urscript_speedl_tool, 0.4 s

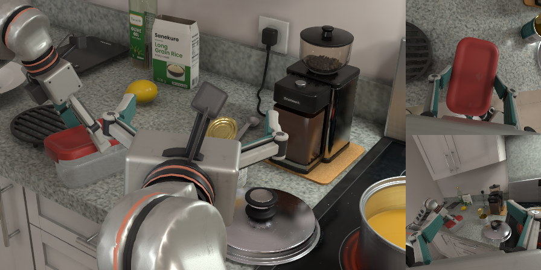R 3 331 638, 10 7 99, 99 6 -11, 144. L -215 635 1114, 35 92 19, 63 -9 -77, 97. Camera 720, 1 49 87, 100 -2 0

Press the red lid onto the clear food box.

speedl(in_tool([0.000, 0.000, 0.000, 0.00, 0.00, 0.00]), a=5) # right
rq_move(0) # right
speedl(in_tool([0.012, 0.005, 0.011, 0.00, 0.00, 0.00]), a=5) # left
rq_move(101) # left
